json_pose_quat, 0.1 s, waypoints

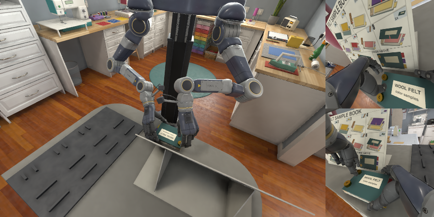R 435 -27 26, 22 66 -72, 97 -25 7, 96, tips 19 -9 124, 21 112 120, 2 102 124, -12 114 118, -28 111 98. L 492 67 57, 0 0 -100, -93 -38 0, 36, tips 15 -21 125, 23 -72 125, 6 -72 125, -10 -40 66, -22 -39 59. Base. Camera 883 -4 597, -73 -5 -69, -14 99 7
{"right": {"position": [0.435, -0.027, 0.026], "rotation": [0.203, -0.724, -0.579, -0.316], "gripper": 0.096, "thumb": [0.019, -0.009, 0.124], "index": [0.021, 0.112, 0.120], "middle": [0.002, 0.102, 0.124], "ring": [-0.012, 0.114, 0.118], "little": [-0.028, 0.111, 0.098]}, "left": {"position": [0.492, 0.067, 0.057], "rotation": [0.001, 0.830, -0.558, 0.001], "gripper": 0.036, "thumb": [0.015, -0.021, 0.125], "index": [0.023, -0.072, 0.125], "middle": [0.006, -0.072, 0.125], "ring": [-0.010, -0.040, 0.066], "little": [-0.022, -0.039, 0.059]}, "base": [0.000, 0.000, 0.000]}

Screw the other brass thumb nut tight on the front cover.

{"right": {"rotation": [0.203, -0.723, -0.579, -0.316], "gripper": 0.086, "thumb": [0.018, 0.000, 0.126], "index": [0.021, 0.113, 0.120], "middle": [0.003, 0.092, 0.125]}, "left": {"position": [0.496, 0.067, 0.056], "rotation": [0.001, 0.794, -0.608, 0.001], "gripper": 0.034, "thumb": [0.015, -0.022, 0.125], "index": [0.023, -0.071, 0.125], "ring": [-0.010, -0.040, 0.065], "little": [-0.021, -0.039, 0.059]}, "base": [0.000, 0.000, -0.001]}
